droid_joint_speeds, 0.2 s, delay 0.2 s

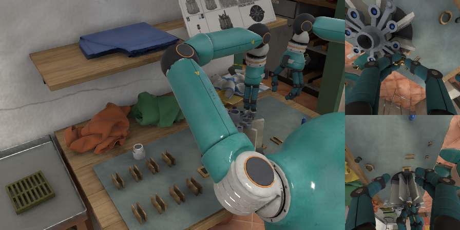R joints 102 94 -52 117 119 -90 -128, 428 -252 193, 0 26 -97, -100 0 0, 53, tips 0 -36 145, 12 35 146, -12 35 146. L joints 144 31 -86 89 -61 86 32, 413 -94 201, 0 0 -100, 57 -82 0, 6, tips 0 12 144, 12 -10 145, -12 -12 146. Torso joints 380. Base. Camera -257 574 753, 74 -41 -53, -51 -86 -6

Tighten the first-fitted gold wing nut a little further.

[0.00, 0.00, 0.00, 0.00, 0.00, 0.00, 0.00, 0.57, 0.000, 0.000, 0.000, 0.000, 0.000, 0.000, 0.000, 0.000, 0.000, -0.01, 0.00, 0.02, -0.01, -0.01, 0.01, -0.10, 0.94, 0.000, 0.000, 0.000, 0.000, -0.004, 0.005, 0.000, -0.005, 0.005, 0.000, 0.000, 0.000, 0.00]
